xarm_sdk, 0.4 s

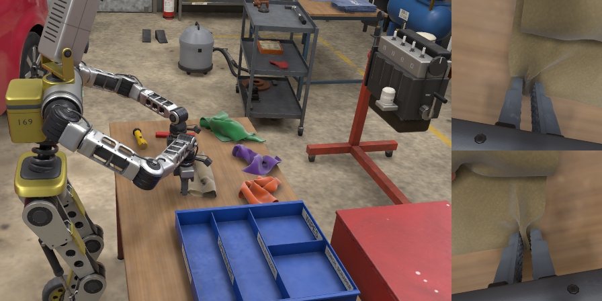R 464 -71 13, 0 0 -100, 0 -100 0, 11. L 472 148 13, 1 0 -100, 0 -100 0, 12. Base. Camera 149 -1706 1130, 24 84 -49, 97 -23 7
right.set_servo_cartesian([464.2, -71.5, 13.2, -179.9, -0.3, 0.0])
right.set_gripper_position(88)
left.set_servo_cartesian([471.6, 147.8, 13.3, 180.0, -0.4, -0.3])
left.set_gripper_position(94)
base.move(0.0, 0.0, 0.0)

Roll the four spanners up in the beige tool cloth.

right.set_servo_cartesian([464.1, -67.3, 10.2, -180.0, -0.1, 0.1])
right.set_gripper_position(41)
left.set_servo_cartesian([470.9, 142.9, 10.3, 180.1, 0.0, -0.2])
left.set_gripper_position(25)
base.move(0.1, 0.0, 0.0)
